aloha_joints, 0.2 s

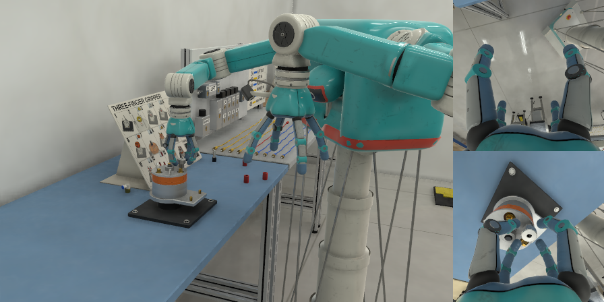R joints 64 41 -70 94 76 -85 -75, 456 -168 146, -2 1 -100, -75 67 2, 40, tips 0 -27 123, 27 0 123, 0 27 123, -27 0 123. L joints 38 81 -24 128 -86 101 -37, 337 365 304, 0 0 -100, 0 -100 0, 126, tips 0 73 123, 73 0 123, 0 -73 123, -73 0 123. Torso joints 552. Base. Camera 637 1144 536, -22 -94 -26, -97 22 3
[0.662, 1.416, -0.425, 2.228, -1.500, 1.770, -0.640, 1.00, 0.000, 0.073, 0.123, 0.073, 0.000, 0.123, 0.000, -0.073, 0.123, -0.073, 0.000, 0.123, 1.120, 0.723, -1.217, 1.640, 1.321, -1.478, -1.300, 0.32, 0.000, -0.027, 0.123, 0.027, 0.000, 0.123, 0.000, 0.027, 0.123, -0.027, 0.000, 0.123, 0.552, 0.000, 0.000, 0.000]

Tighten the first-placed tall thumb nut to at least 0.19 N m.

[0.663, 1.416, -0.425, 2.228, -1.500, 1.770, -0.639, 1.00, 0.000, 0.073, 0.123, 0.073, 0.000, 0.123, 0.000, -0.073, 0.123, -0.073, 0.000, 0.123, 1.145, 0.730, -1.252, 1.641, 1.342, -1.453, -1.806, 0.33, 0.000, -0.027, 0.123, 0.027, 0.000, 0.123, 0.000, 0.027, 0.123, -0.028, 0.000, 0.123, 0.552, 0.000, 0.000, 0.000]
